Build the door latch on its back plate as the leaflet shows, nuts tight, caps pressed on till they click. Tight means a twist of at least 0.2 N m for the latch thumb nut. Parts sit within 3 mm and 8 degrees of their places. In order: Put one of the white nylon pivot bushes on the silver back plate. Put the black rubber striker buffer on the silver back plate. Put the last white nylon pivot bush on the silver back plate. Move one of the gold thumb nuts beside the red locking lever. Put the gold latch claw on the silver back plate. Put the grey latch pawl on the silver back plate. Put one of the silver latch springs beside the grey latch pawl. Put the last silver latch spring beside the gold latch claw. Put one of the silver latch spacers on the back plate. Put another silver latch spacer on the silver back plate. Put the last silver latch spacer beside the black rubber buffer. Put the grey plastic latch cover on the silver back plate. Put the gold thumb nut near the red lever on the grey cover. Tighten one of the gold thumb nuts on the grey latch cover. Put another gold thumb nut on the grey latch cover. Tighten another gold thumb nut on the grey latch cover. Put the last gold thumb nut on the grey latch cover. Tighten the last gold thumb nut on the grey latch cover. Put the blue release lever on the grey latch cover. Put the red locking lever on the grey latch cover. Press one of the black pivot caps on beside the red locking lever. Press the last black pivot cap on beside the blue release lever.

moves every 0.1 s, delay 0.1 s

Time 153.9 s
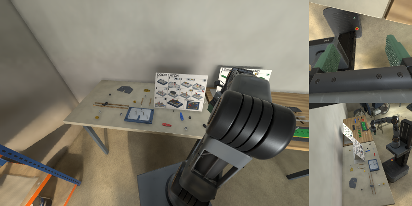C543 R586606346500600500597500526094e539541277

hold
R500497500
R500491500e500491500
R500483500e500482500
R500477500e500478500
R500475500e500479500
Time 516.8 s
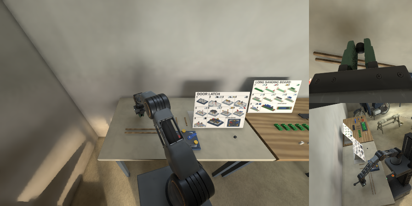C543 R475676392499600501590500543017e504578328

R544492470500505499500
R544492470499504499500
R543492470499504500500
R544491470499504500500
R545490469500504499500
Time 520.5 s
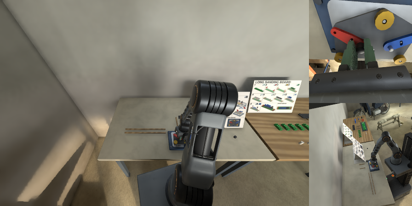C543 R546675343501600501597499524017e539549304

hold
R500500500
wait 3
R500500500500500500514
R500500500500500500507
hold
hold
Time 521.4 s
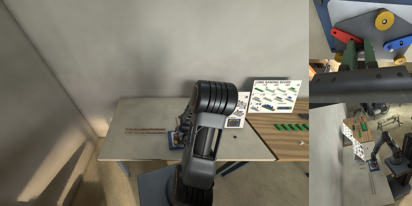C543 R547675343500600501597499524021e539549304

hold
R500495500
R500487499
R510484500499501500500
R525486502499502500508
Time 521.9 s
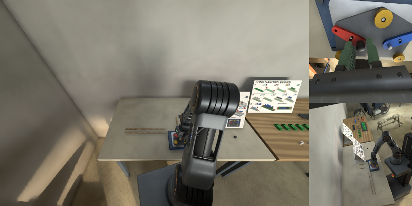C543 R547671343500600501597499524024e539547300

R538493504500504500500
R546499503500506500500
R551502503500507500500
R553502506500508500500
R554503506500509500500
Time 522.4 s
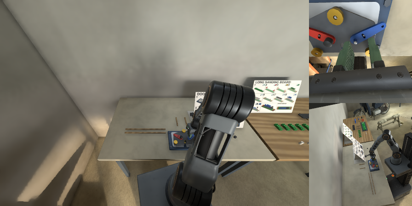C543 R570669344500600500599500514032e550550301

R554505506500509499500
R555507505500508499500
R555508504500508499500
R555509504500508499500
R556510504500508499500
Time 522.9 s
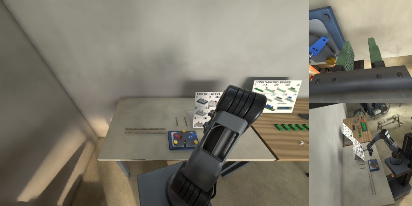C543 R600672347500600500600500498032e566559305

R556511505500509500500
R555511504500509500500
R554510504500508499500
R553508504500508499500
R553508504500508499500
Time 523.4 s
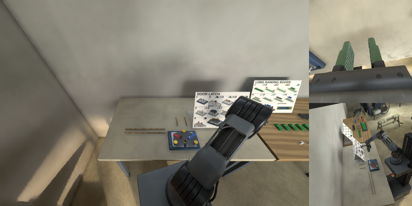C543 R630677349500600500598500483032e582574308

R553508504500507499500
R546509504500505499500
R534511503
R521512502
R510511501
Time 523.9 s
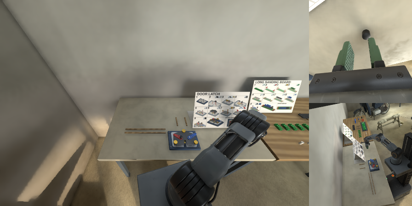C543 R654682351500600500597500474032e593593309

R503507501
hold
hold
hold
R499502501500501500500
R498504501
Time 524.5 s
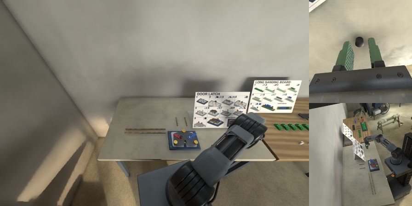C543 R656684351501600500596499474032e593595309

R498505501
R498505501
R499505500
R500506500
R500506500
